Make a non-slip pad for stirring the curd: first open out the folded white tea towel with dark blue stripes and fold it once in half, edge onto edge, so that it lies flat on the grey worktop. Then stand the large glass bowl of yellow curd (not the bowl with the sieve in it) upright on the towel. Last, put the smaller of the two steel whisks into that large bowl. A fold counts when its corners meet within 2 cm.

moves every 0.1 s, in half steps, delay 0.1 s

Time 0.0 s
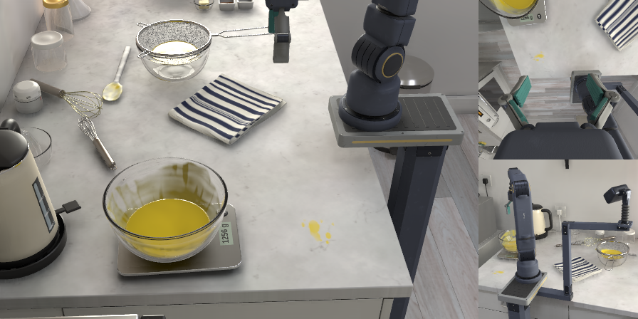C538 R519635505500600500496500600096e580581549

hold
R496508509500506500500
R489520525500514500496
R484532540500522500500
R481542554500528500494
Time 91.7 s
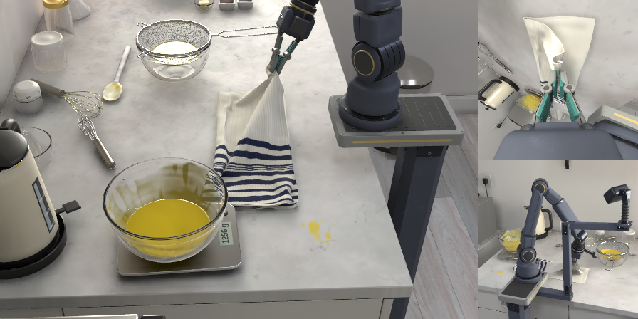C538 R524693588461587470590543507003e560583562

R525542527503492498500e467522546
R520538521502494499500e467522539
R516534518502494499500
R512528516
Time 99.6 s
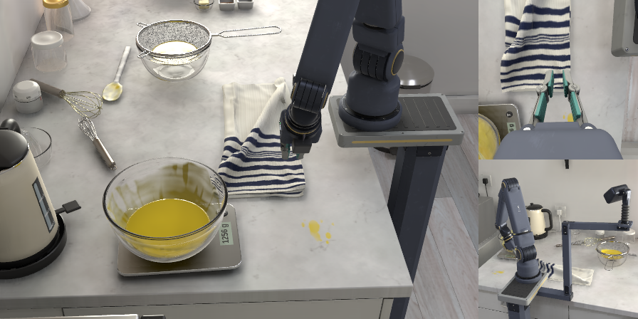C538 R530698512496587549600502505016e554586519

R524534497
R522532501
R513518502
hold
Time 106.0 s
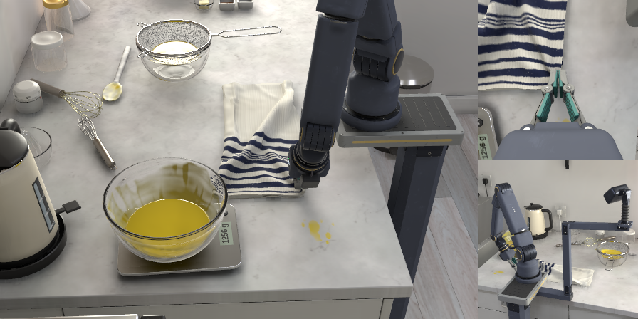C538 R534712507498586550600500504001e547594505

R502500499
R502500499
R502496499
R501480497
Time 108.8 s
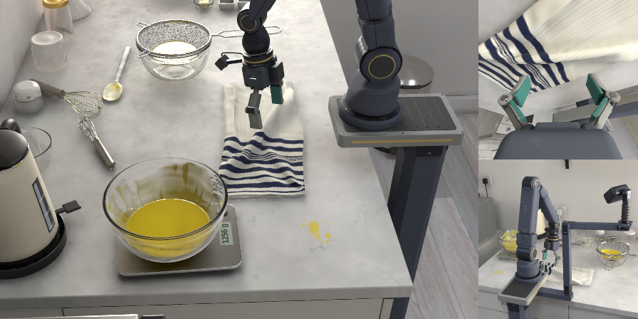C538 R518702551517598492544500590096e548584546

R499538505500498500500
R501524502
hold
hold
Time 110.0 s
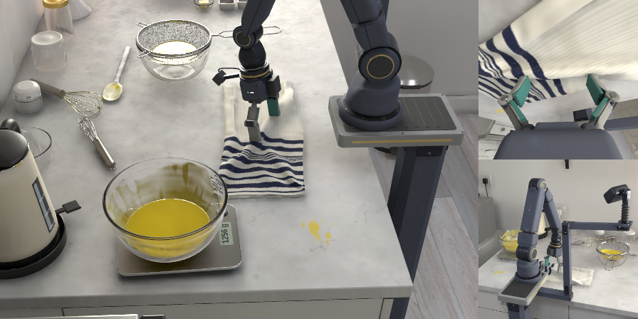C538 R517712553519598492542500591096e536588547

R491508505
R491508505
R492508502
R492506502
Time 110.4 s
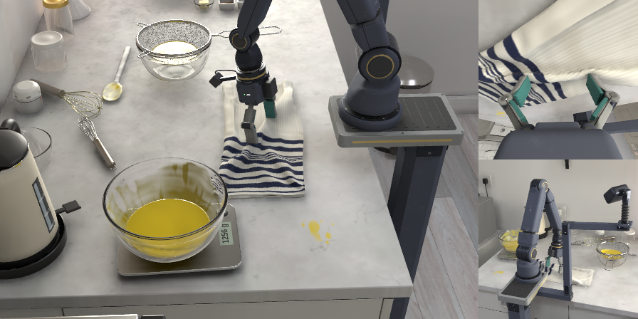C538 R515714554519598491542500591096e533590548

R492506502
R495508503
R497510502
R497510499
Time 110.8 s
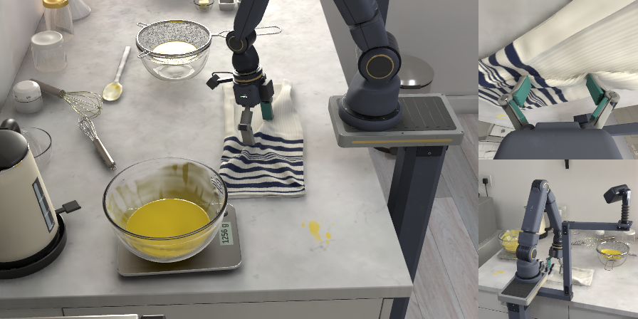C538 R514715555519598492542500591096e531591549

R499510498
R500510500
R500510500
R500500500
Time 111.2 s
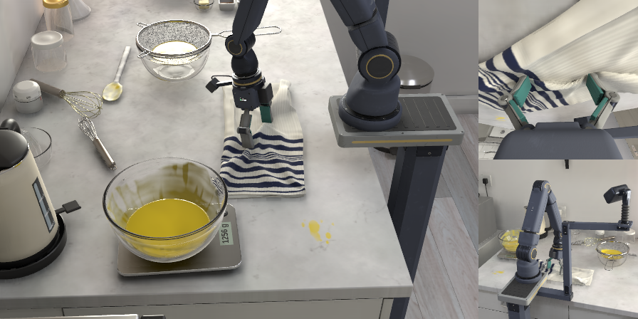C538 R513717555519598492542500591096e529592549

hold
hold
hold
hold
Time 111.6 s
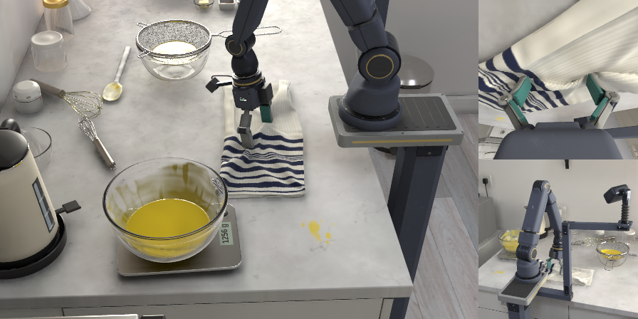C538 R513717555518598492542500591096e529592549

hold
R500498500
R502476499
R504454502500500500490
R508450525502504503500
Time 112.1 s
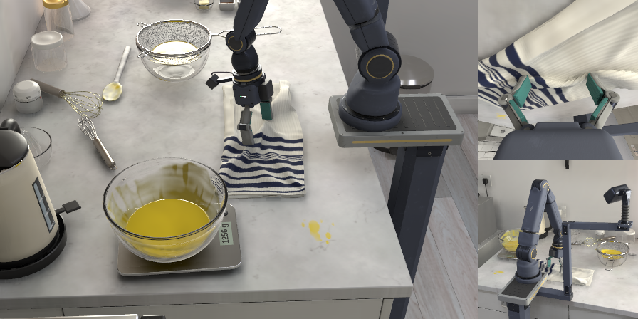C538 R513713555518598492542500591096e531591548

R514458550505510509474
R519466577510516513500
R519472596514518515460
R522476601515520517462
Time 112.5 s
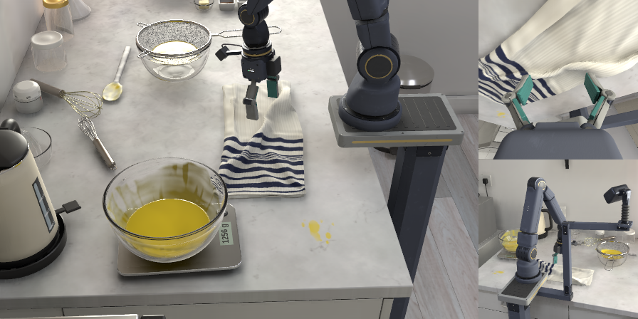C538 R516705568510599496549499587086e544585550

R523476603513520518460
R525480604515520517464
R531486605516522518463
R533496604517524520500
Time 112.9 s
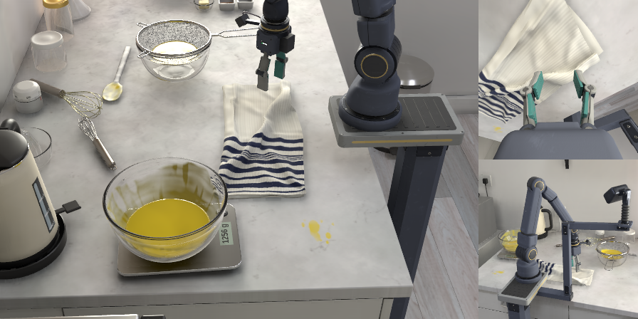C538 R522700590496600505563498578051e552583553

R533504597516524518476
R530512580515520517500
R523518561513514513500
R514528534509508506500
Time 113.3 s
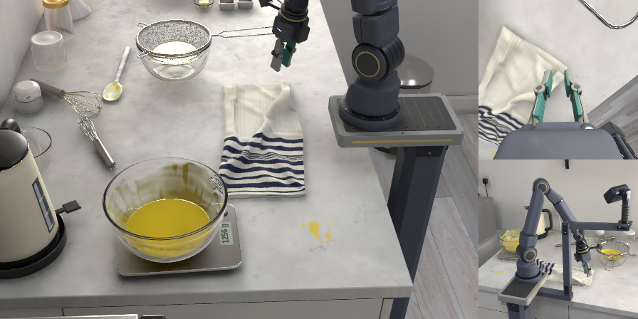C538 R529702611483597518575501566022e555584563

R505534511
R502524499
hold
hold
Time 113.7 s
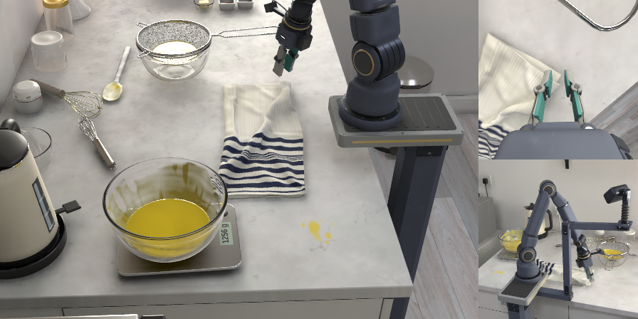C538 R530707612483597519576500565022e554586568

hold
R498512501500500500503
R497522502500500500503
R498524501500500500503
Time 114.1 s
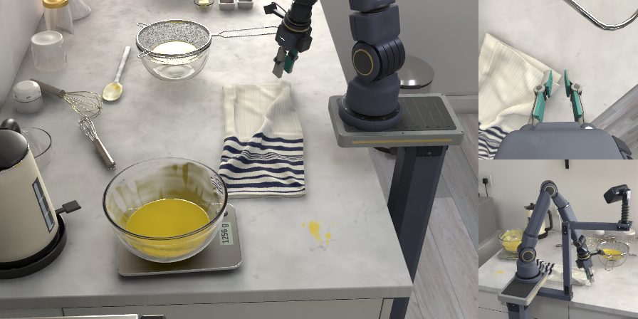C538 R530708612483597519576500565022e554586569

R500520500500500500503
R500512500500500500496
hold
hold
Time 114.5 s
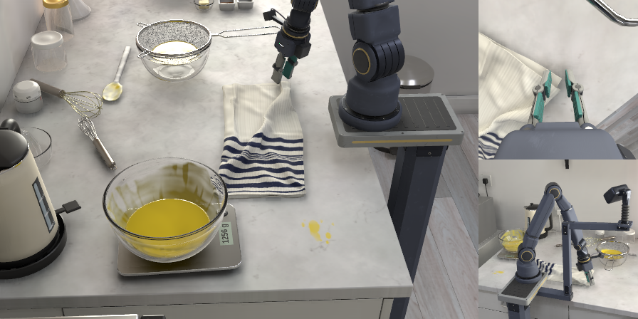C538 R529712612483597519576500565025e554588575

R500500500500500500506
hold
hold
hold
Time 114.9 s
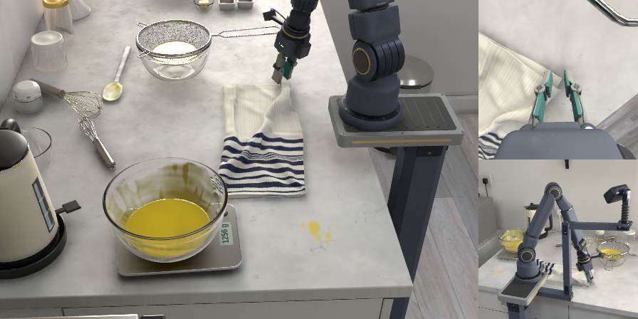C538 R529712612483597519576500565021e554588575

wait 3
R500502500
R500508500
R500510500
R500510500
R500510500
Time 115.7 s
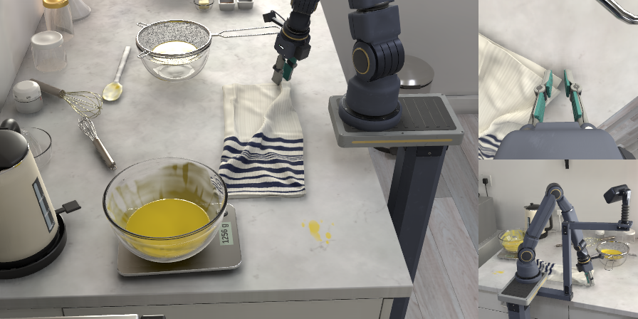C538 R529713612483597520576500565021e554589577

R498508501
R500500500
hold
hold
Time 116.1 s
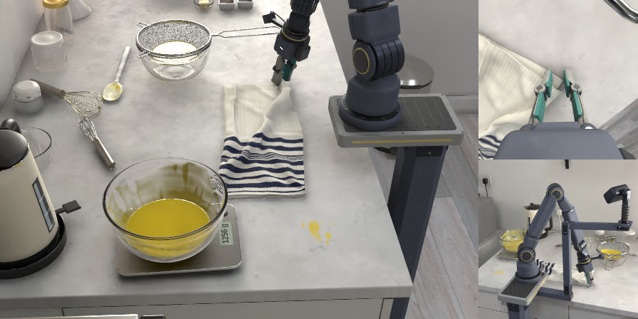C538 R529714612483597519576500565021e554589577

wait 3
R498502501500500500495
R498502501500500500490
hold
R497502499500500500487
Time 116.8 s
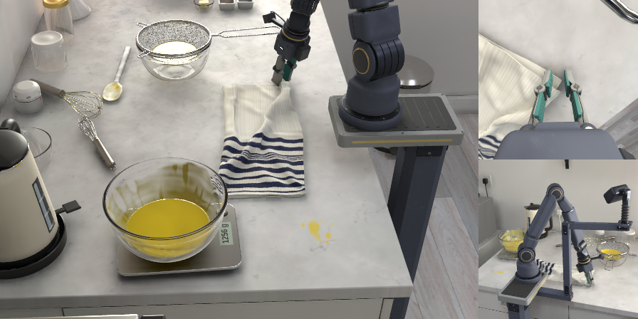C538 R529714612483597519576500565021e554589577

R496502498
R495502496500500500493
R495502496
R496502498500500500495
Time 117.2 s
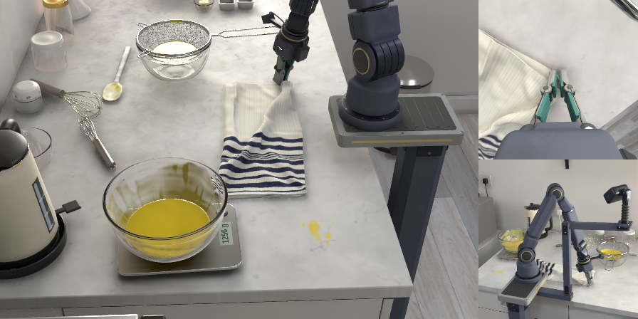C538 R528714612483597519576500565005e553590577

hold
R497500499
hold
R498502501
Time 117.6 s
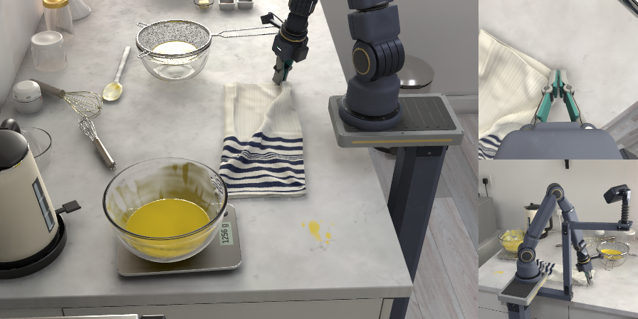C538 R528714611483597519576500565002e553590577

R500502500
R499502498
hold
hold
hold
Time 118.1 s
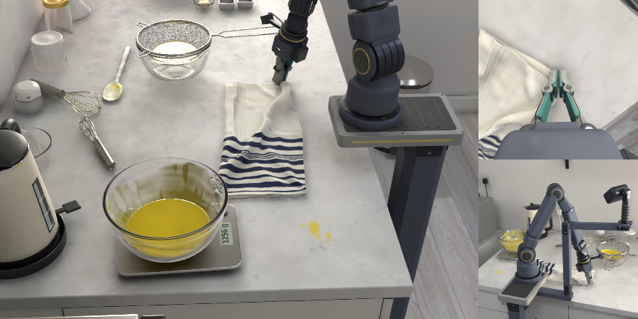C538 R528714611483597519576500565001e553590577

hold
R498498501500500500514
R498496501500500500512
R501496502
hold
R504500502
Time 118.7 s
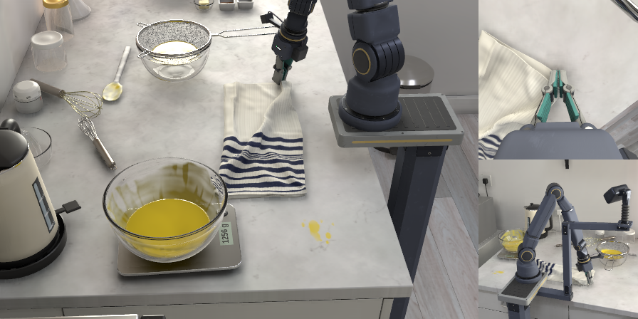C538 R528713611483597519576500565001e552589576

R506500506
R506494510e492498491
R506486513e486496481
R501472509e488488465
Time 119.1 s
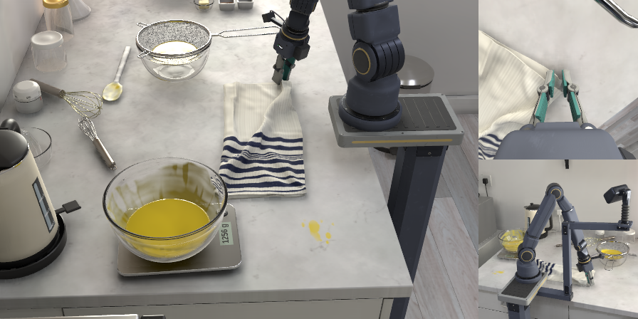C538 R529713612483597519576500565014e552589576

R499462503500502500500
R502468499500512500500
R504482495500522500505
R505490492500528500500
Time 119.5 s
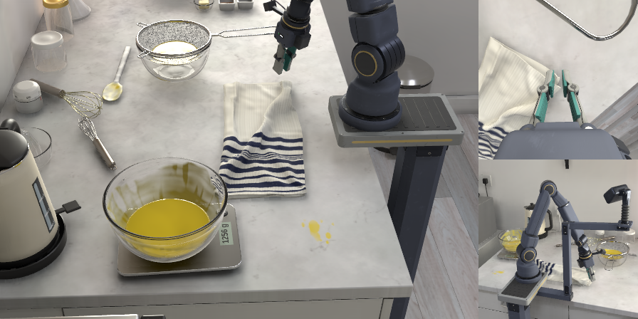C538 R529706614484597520578501562014e550586567

R506494491502532499503
R506496491502534499500
R505496490500534500500
R505496490499534498500
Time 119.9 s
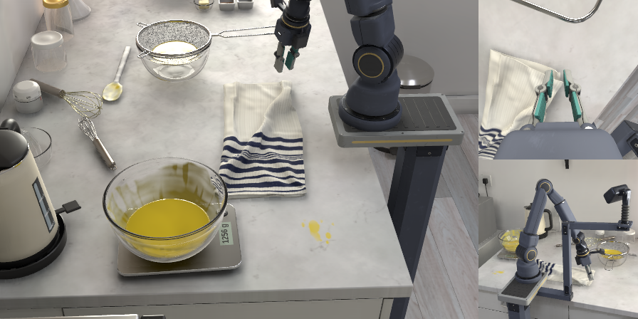C538 R531704612489596524591500542019e547586561

R505498492499530498500
R504498495500522500500
R504498495500516500500
hold
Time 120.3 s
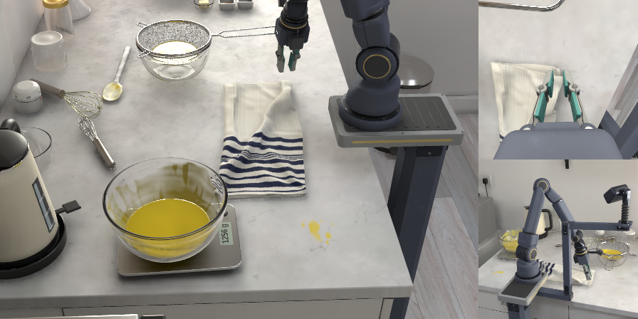C538 R532703610494597525598500522017e543586555

hold
R500500500
hold
R496500498500500500505
R481498488497504499500
